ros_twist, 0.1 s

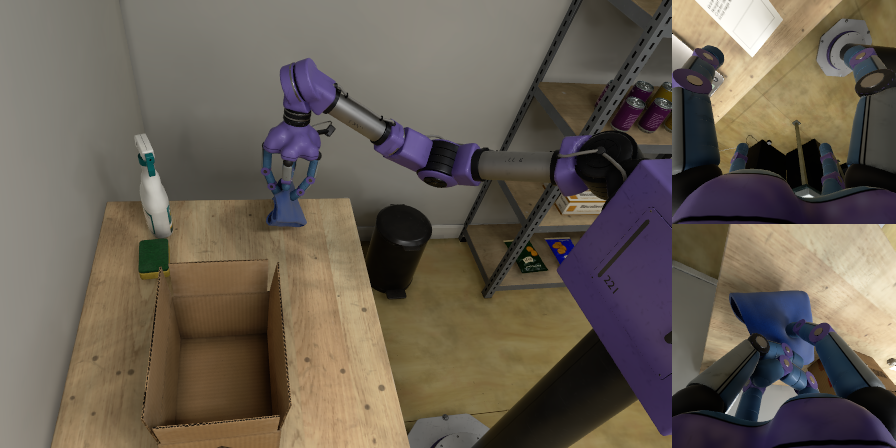R 616 -521 142, 10 21 -97, 30 93 23, 0, tips 0 23 144, 17 0 181, 0 -25 100, -17 0 181. L 444 406 299, 0 0 -100, 0 -100 0, 195, tips 0 110 179, 110 0 179, 0 -110 179, -110 0 179. Camera 781 300 940, -24 -64 -73, -97 21 13

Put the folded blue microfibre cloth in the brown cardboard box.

right_twist: {linear: {x: 0.000, y: 0.000, z: 0.000}, angular: {x: 0.00, y: 0.00, z: 0.00}}
right_gripper: {position: 0.000}
right_thumb: {thumb_x: 0.000, thumb_y: -0.003, thumb_z: -0.031}
right_index: {index_x: 0.000, index_y: 0.000, index_z: 0.000}
right_middle: {middle_x: 0.000, middle_y: 0.000, middle_z: 0.000}
right_ring: {ring_x: 0.000, ring_y: 0.000, ring_z: 0.000}
left_twist: {linear: {x: 0.000, y: 0.000, z: 0.000}, angular: {x: 0.00, y: 0.00, z: 0.00}}
left_gripper: {position: 0.195}
left_thumb: {thumb_x: 0.000, thumb_y: 0.000, thumb_z: 0.000}
left_index: {index_x: 0.000, index_y: 0.000, index_z: 0.000}
left_middle: {middle_x: 0.000, middle_y: 0.000, middle_z: 0.000}
left_ring: {ring_x: 0.000, ring_y: 0.000, ring_z: 0.000}
